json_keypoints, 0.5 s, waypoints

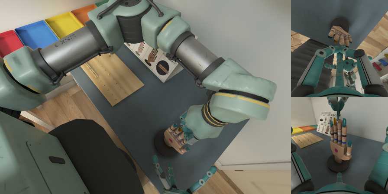R 357 -147 164, 76 64 0, 56 -66 -50, 142, tips 0 -109 127, 96 55 129, -96 55 129. L 412 -90 263, 0 1 -100, 83 -56 -1, 0, tips 0 7 146, 6 -3 146, -8 -4 146. Base. Camera 199 -54 690, 38 29 -88, 75 -65 11
{"right": {"points": [264.9, -224.1, 163.8, 311.4, -93.1, 204.4, 401.8, -200.4, 123.2], "thumb": [0.0, -109.1, 127.4], "index": [95.6, 55.3, 128.6], "middle": [-95.6, 55.3, 128.6]}, "left": {"points": [412.4, -91.3, 383.1, 420.3, -96.0, 263.0, 403.7, -84.9, 263.1], "thumb": [0.0, 7.4, 146.0], "index": [5.7, -2.9, 145.8], "middle": [-8.4, -3.7, 146.1]}, "base": [0.0, 0.0, 0.000]}

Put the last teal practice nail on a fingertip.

{"right": {"points": [264.9, -224.1, 164.0, 311.5, -93.0, 204.3, 401.9, -200.5, 123.4], "thumb": [0.0, -109.2, 127.3], "index": [95.3, 55.0, 128.9], "middle": [-95.3, 55.0, 128.9]}, "left": {"points": [415.3, -91.6, 376.3, 423.2, -96.3, 256.3, 406.5, -85.2, 256.4], "thumb": [0.0, 1.5, 142.8], "index": [3.2, 0.0, 143.9], "middle": [-2.7, 1.4, 142.2]}, "base": [-0.1, 0.1, 0.000]}
